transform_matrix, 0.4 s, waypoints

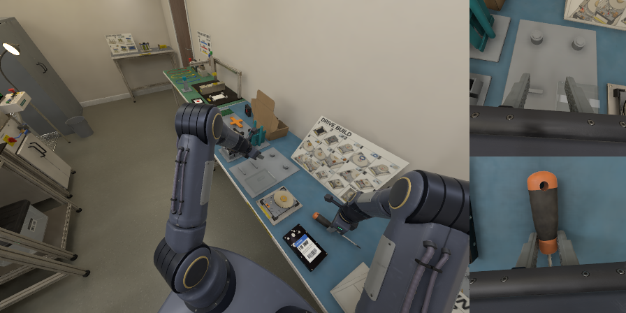R 485 -207 18, 1 5 -100, 97 -24 0, 26. L 631 224 139, 61 -32 -72, -44 -90 3, 50. Camera 45 40 736, 61 34 -72, 49 -87 0
right matrix: 0.240 0.971 0.014 0.485 0.970 -0.240 0.045 -0.207 0.047 0.002 -0.999 0.018; gripper: 0.026
left matrix: 0.661 -0.437 0.611 0.631 -0.297 -0.899 -0.322 0.224 0.690 0.031 -0.724 0.139; gripper: 0.050

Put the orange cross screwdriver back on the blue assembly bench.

right matrix: 0.239 0.971 0.013 0.485 0.970 -0.240 0.045 -0.207 0.047 0.002 -0.999 0.015; gripper: 0.041
left matrix: 0.718 -0.343 0.605 0.652 -0.263 -0.939 -0.221 0.247 0.644 -0.001 -0.765 0.126
